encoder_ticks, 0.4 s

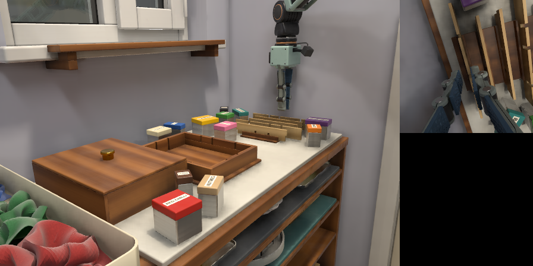R joints 29 51 -2 65 1 64 -30, 578 -311 874, 0 0 -100, 0 100 0, 17. Torso joints 305. Camera 112 670 1080, 62 -74 -27, -77 -64 -3
2374,2629,2031,2792,2062,2771,1704,17,305

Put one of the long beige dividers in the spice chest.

2373,2630,2031,2801,2062,2759,1704,17,305
